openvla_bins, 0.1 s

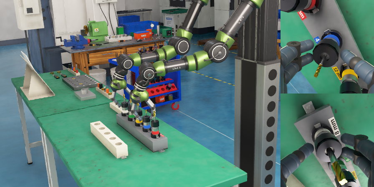R -90 54 2082, 27 91 30, 95 -29 4, 41, tips 0 -29 145, 12 28 146, -12 28 146. L 27 117 1846, 26 93 25, -95 21 24, 40, tips 0 29 145, 12 -28 147, -12 -28 147. Base. Camera 781, -6 -95 -29

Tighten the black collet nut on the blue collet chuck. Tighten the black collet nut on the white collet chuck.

128 128 128 128 128 128 67 128 130 128 128 127 128 128 127 128 128 128 128 128 128 128 66 128 127 128 128 130 128 128 128 128 128 128 128
